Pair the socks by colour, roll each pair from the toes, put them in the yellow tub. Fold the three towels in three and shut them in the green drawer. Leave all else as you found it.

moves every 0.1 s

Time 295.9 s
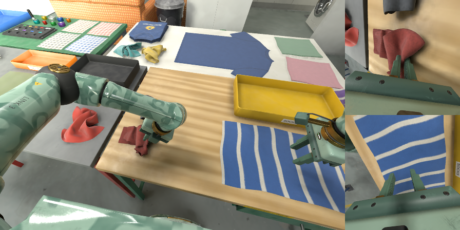C552 R597611297494600506529496596040e637546232 L475635324453587511585549480010e434557319 E510552

L508499497500500498500
L511498497499500497500
L513498496499500496500
L513498495500500496500
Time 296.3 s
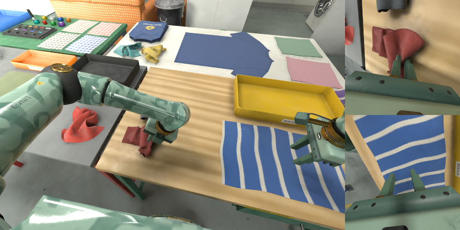C552 R597611297494600506529496596040e637546232 L480634323457590510587545480010e436557319 E510552

L512499495500500496500
L512499496499500496500
L512499496499500496500
L510499496499500497500e501505499
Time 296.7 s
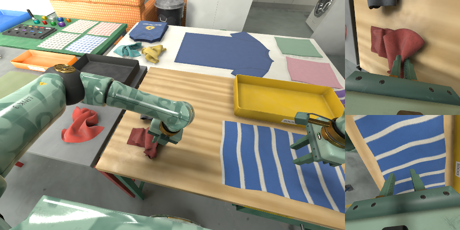C552 R597611297494600506529496596040e637546232 L485634321462592509590539479010e438558319 E510552

L508499497499500497500
hold
L501500499
hold
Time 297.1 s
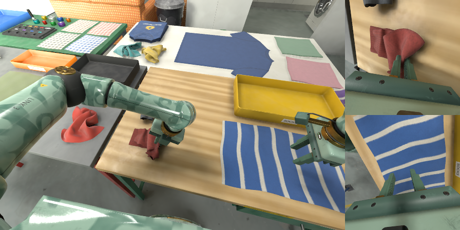C552 R597611297494600506529496596040e637546232 L487633320464593508590537479010e438559318 E510552

hold
L499497500500500497500
L498494500499499493500
L497492500498499491500
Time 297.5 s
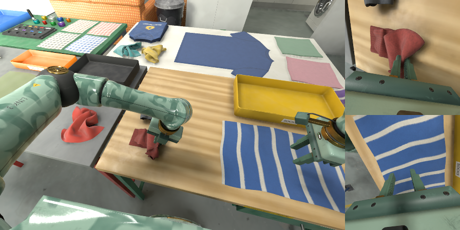C552 R596611297494600506529496596040e637546232 L486632320470595507593531479010e434559318 E510552

L497491500498499489500
L497491500497499488500
L496491500497499488500
L494492500498498487500
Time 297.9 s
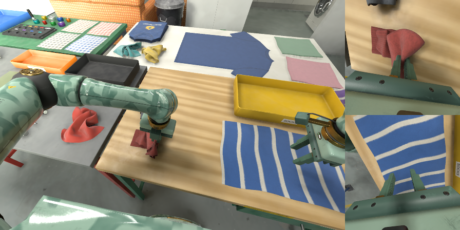C552 R597611297494600506529496596040e637546232 L485628320488599503597513480010e422559316 E510552

L493492501498497487500
L492493500497497486500
L491493500497497485500
L491494500498498485500
